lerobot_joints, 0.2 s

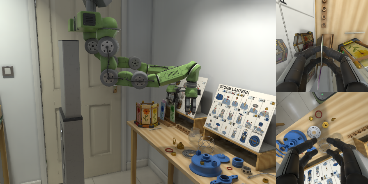R joints 24 2 71 37 56 -141 -29, 522 -388 1051, 1 3 -100, 49 87 3, 24, tips 19 -20 146, 18 20 146, -18 20 146, -18 -20 146. L joints -13 50 25 10 28 -96 43, 685 58 982, 7 0 -100, -100 0 -7, 0, tips 18 5 146, 18 -7 146, -18 -7 146, -18 6 145. Torso joints 833. Base. Camera -288 -1466 1431, 39 90 -20, 92 -40 2
{"right_j1.pos": 24.3, "right_j2.pos": 2.2, "right_j3.pos": 70.7, "right_j4.pos": 36.5, "right_j5.pos": 56.5, "right_j6.pos": -140.9, "right_j7.pos": -29.5, "right_grip.pos": 19, "right_thumb_x.pos": 18.7, "right_thumb_y.pos": -19.6, "right_thumb_z.pos": 146.2, "right_index_x.pos": 18.4, "right_index_y.pos": 20.0, "right_index_z.pos": 146.3, "right_middle_x.pos": -18.4, "right_middle_y.pos": 20.0, "right_middle_z.pos": 146.2, "right_ring_x.pos": -18.4, "right_ring_y.pos": -20.4, "right_ring_z.pos": 146.2, "left_j1.pos": -13.3, "left_j2.pos": 50.2, "left_j3.pos": 24.5, "left_j4.pos": 9.5, "left_j5.pos": 28.3, "left_j6.pos": -96.3, "left_j7.pos": 42.6, "left_grip.pos": 0, "left_thumb_x.pos": 18.4, "left_thumb_y.pos": 5.1, "left_thumb_z.pos": 145.8, "left_index_x.pos": 18.4, "left_index_y.pos": -7.3, "left_index_z.pos": 145.8, "left_middle_x.pos": -18.4, "left_middle_y.pos": -6.8, "left_middle_z.pos": 145.6, "left_ring_x.pos": -18.4, "left_ring_y.pos": 5.7, "left_ring_z.pos": 145.4, "t1.pos": 832.9, "forward.pos": 0.0, "left.pos": 0.0, "turn_left.pos": 0.0}

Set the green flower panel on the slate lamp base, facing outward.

{"right_j1.pos": 24.4, "right_j2.pos": 1.7, "right_j3.pos": 72.8, "right_j4.pos": 34.8, "right_j5.pos": 56.2, "right_j6.pos": -140.5, "right_j7.pos": -29.9, "right_grip.pos": 19, "right_thumb_x.pos": 18.7, "right_thumb_y.pos": -19.7, "right_thumb_z.pos": 145.9, "right_index_x.pos": 18.4, "right_index_y.pos": 20.0, "right_index_z.pos": 146.3, "right_middle_x.pos": -18.4, "right_middle_y.pos": 21.0, "right_middle_z.pos": 146.1, "right_ring_x.pos": -18.4, "right_ring_y.pos": -20.5, "right_ring_z.pos": 146.1, "left_j1.pos": -13.1, "left_j2.pos": 47.9, "left_j3.pos": 26.8, "left_j4.pos": 14.9, "left_j5.pos": 33.0, "left_j6.pos": -105.1, "left_j7.pos": 39.2, "left_grip.pos": 0, "left_thumb_x.pos": 18.4, "left_thumb_y.pos": -26.8, "left_thumb_z.pos": 123.3, "left_index_x.pos": 18.4, "left_index_y.pos": 36.5, "left_index_z.pos": 110.3, "left_middle_x.pos": -18.4, "left_middle_y.pos": 37.2, "left_middle_z.pos": 110.5, "left_ring_x.pos": -18.4, "left_ring_y.pos": -35.0, "left_ring_z.pos": 111.4, "t1.pos": 830.1, "forward.pos": 0.0, "left.pos": 0.0, "turn_left.pos": 0.0}
